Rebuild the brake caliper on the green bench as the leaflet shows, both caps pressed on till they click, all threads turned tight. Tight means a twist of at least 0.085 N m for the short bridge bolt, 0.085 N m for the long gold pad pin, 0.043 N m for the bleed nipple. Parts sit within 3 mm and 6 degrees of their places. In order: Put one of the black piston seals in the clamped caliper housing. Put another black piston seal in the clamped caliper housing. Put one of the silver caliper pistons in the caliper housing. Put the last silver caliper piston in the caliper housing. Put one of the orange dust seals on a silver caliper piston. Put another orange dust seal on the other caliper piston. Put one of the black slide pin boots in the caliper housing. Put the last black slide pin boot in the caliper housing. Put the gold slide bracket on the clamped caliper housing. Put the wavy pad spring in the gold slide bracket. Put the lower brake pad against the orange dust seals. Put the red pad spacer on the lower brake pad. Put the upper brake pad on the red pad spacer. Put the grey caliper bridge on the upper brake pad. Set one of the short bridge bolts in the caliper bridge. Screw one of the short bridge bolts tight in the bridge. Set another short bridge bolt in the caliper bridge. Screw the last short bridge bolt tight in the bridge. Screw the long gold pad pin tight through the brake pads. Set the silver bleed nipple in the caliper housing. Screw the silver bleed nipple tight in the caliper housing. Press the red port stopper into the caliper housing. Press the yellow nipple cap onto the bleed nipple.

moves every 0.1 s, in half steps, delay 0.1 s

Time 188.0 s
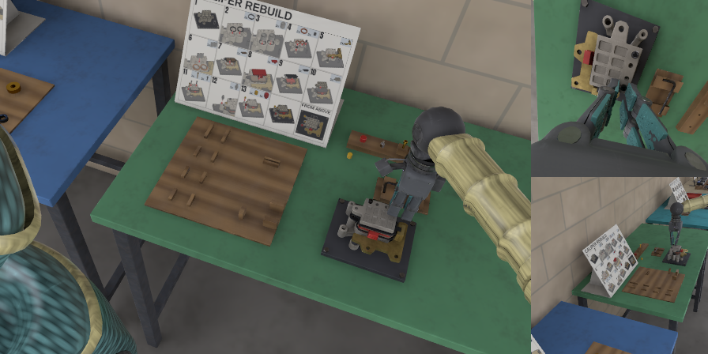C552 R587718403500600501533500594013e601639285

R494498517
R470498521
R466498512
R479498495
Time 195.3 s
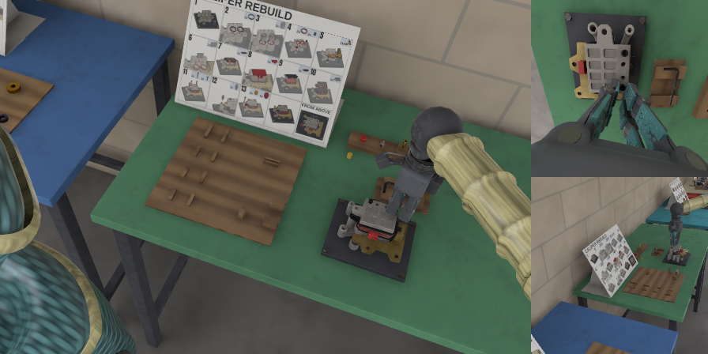C552 R586717404500600500542500591012e601638287

R499500502500480500500
hold
hold
R508498503
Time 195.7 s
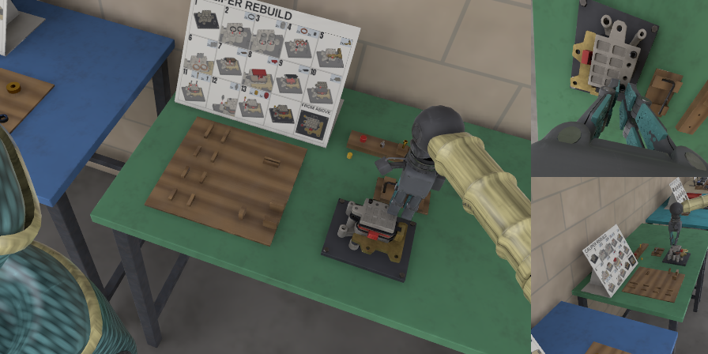C552 R586718404500600500533500594012e601639287

R513498504
R495500509
R474500514
R473498506
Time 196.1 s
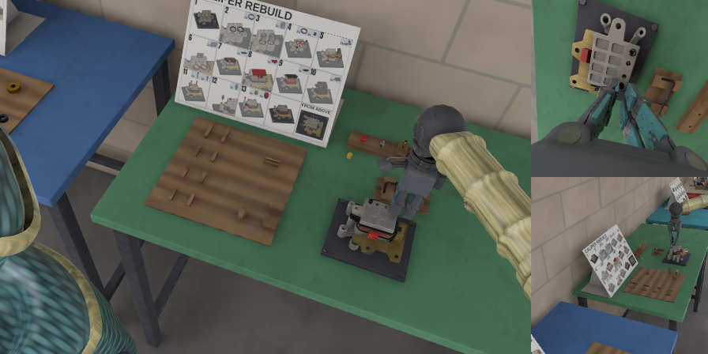C552 R586718405500600500533500594014e601639288

R489498490
R515498480
R534500482
R522500492
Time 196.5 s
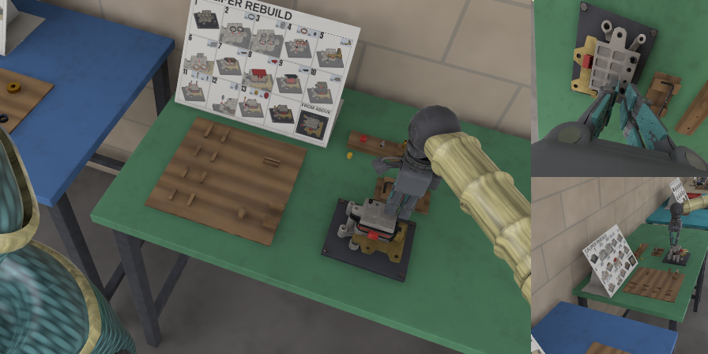C552 R586717404500600501533499594013e601640285

R494500506
R484500509
hold
hold
